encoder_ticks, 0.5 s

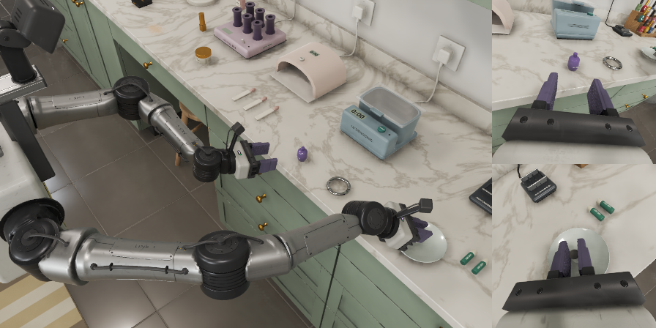R joints 99 47 -118 46 -115 29 52, 765 -617 53, 77 -40 -50, -47 -89 0, 15. L joints 84 -7 -96 78 3 -68 92, 625 -210 45, 94 -29 -17, -29 -96 0, 52. Torso joints 156. Base. Camera 131 -868 927, 36 56 -74, 82 -57 -3
3180,2585,709,2567,745,2380,2639,15,3002,1971,960,2937,2084,1275,3099,52,156,0,0,2048

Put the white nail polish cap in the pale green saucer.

3170,2589,707,2576,723,2373,2664,0,3002,1971,960,2938,2084,1275,3099,52,156,0,0,2048
